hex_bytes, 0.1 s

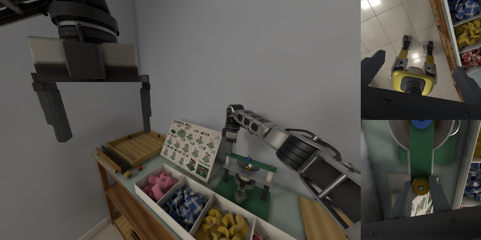R 253 336 543, 0 100 0, -42 0 -91, 27. L -118 73 185, 0 100 0, 96 0 29, 110. Base. Camera 1388, 0 30 95, 100 0 0

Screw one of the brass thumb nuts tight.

800800800801801A68FFF800800800800800800000800800800
